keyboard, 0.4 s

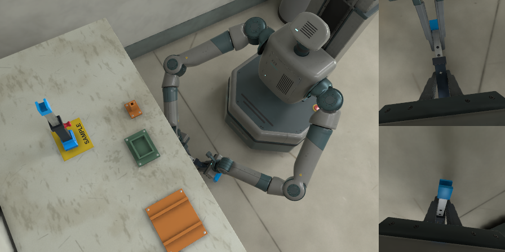R 90 1848 599, 34 92 -20, 52 -1 85, 22. L 174 1857 547, -38 89 24, 52 0 85, 30. Base. Camera 1914, 5 92 39, 100 -6 0

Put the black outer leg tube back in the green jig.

R> a6 r54 s4 k3 j2 x22 L> a6 r53 s5 k3 j2 x10
